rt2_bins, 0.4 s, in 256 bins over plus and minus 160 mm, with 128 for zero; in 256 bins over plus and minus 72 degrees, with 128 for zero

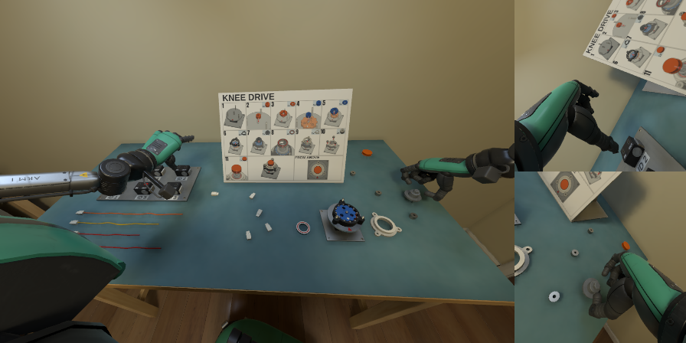R 621 -264 38, -2 0 -100, 69 72 -1, 22, tips 17 21 107, 17 73 108, 6 44 75, -10 40 66, -22 39 60. L 460 436 133, 63 32 -70, -77 24 -59, 69, tips 15 12 123, 15 -101 125, 7 -43 75, -10 -40 66, -21 -39 60. Base. Head 22 36. Camera 137 33 449, 67 30 -68, 37 -93 -5

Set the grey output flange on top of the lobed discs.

0 128 128 113 128 128 128 196 128 128 128 128 128 128 128 128 128 128 128 128 128 128 128 128 128 128 128 128 128 70 128 128 128 128 128 128 128 128 128 128 128 128 128 128 128 128 128 128 128 128
